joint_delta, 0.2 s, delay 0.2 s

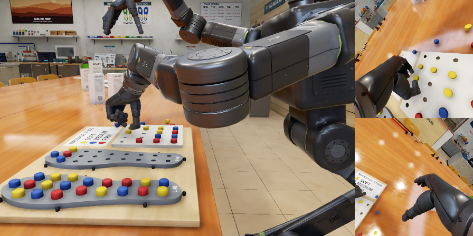R joints 112 27 -64 86 -113 102 -129, 582 -118 323, 0 0 -100, 100 0 0, 96, tips 15 -12 123, 21 106 124, 4 106 125, -13 107 122, -28 104 102. L joints 80 38 -74 106 59 -64 28, 532 66 32, 0 1 -100, -76 65 0, 11, tips 17 -28 106, 17 -65 108, 6 -43 74, -10 -40 66, -21 -39 59. Torso joints 180. Camera 346 770 230, 6 -97 -22, -100 -6 1

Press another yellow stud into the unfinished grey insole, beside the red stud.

L490501497495491510497501t500499501i500500500m500500499r500500500l499500499
